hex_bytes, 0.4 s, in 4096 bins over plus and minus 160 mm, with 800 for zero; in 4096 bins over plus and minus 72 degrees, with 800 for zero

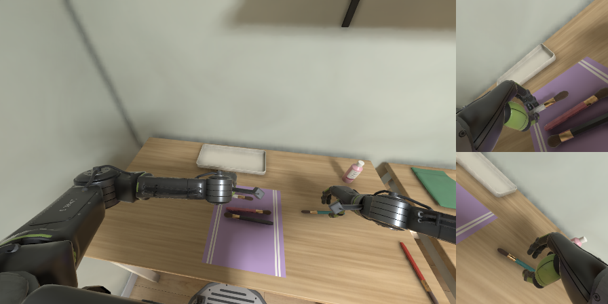R 354 569 275, 0 100 0, 4 0 100, 32, tips 15 24 124, 24 70 125, 6 70 125, -10 40 66, -22 39 60. L 8 570 330, 1 100 -1, -14 -1 -99, 9, tips 15 -34 124, 24 -57 126, 6 -58 125, -10 -43 56, -22 -41 51. Base. Camera 1430, 0 72 69, 100 0 0

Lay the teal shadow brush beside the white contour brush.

7FB800802800800800AAD800800800800800800800800800800800800800800800B1DA0681E7F480180BFFF800800800800800800800800800800800800800800800800800800
